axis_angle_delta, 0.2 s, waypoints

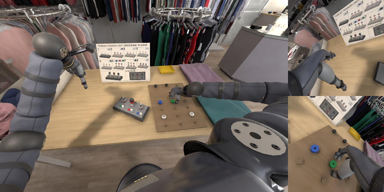R 401 -421 32, 0 0 -100, 97 -25 0, 40, tips 15 19 125, 24 75 126, 6 75 125, -10 40 66, -21 40 59. L 609 47 238, 0 0 -100, -100 0 0, 96, tips 15 12 123, 21 -106 124, 4 -106 125, -13 -107 122, -28 -104 102. Base. Camera 120 -38 543, 59 -32 -74, -47 -88 0

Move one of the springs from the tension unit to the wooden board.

right position: 0.3 0.2 1.5; gripper: 4.0; thumb: 0.0 0.0 0.0; index: 0.0 0.0 0.0; middle: 0.0 0.0 0.0; ring: 0.0 0.0 0.0; little: 0.0 0.0 0.0
left position: 0.0 0.0 0.0
base: 0.0 0.0 0.0
